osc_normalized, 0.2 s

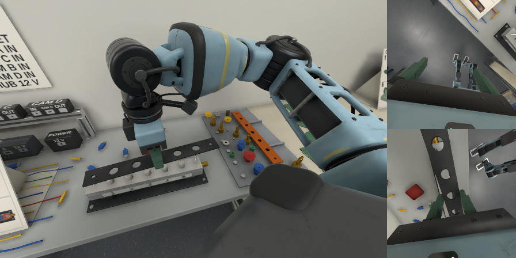R 427 -137 158, -1 -1 -100, -94 34 1, 40. L 399 290 291, 0 0 -100, 0 -100 0, 110. Base. Head -40 40. Camera 190 -54 439, 59 -49 -64, -64 -77 0

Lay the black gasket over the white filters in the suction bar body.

[0.015, 0.190, -0.070, 0.000, -0.001, -0.095, 0.44, 0.000, 0.000, 0.000, 0.000, 0.000, 0.000, -1.00, 0.000, 0.000, 0.000, 0.000, 0.000]
